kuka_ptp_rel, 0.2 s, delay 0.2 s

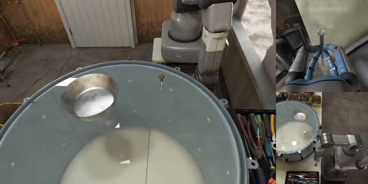R joints -10 58 118 -1 3 68, 316 55 58, 0 0 -100, 54 -84 0, 9, tips 0 -11 121, 12 0 122, 0 12 123, -12 0 122. Torso joints 330. Camera 822 -83 751, -68 -13 -72, -11 99 -8

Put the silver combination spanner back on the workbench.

PTP_REL {A1 0.16, A2 2.97, A3 -2.31, A4 -0.37, A5 -0.65, A6 0.21}
GRIP(0.0)
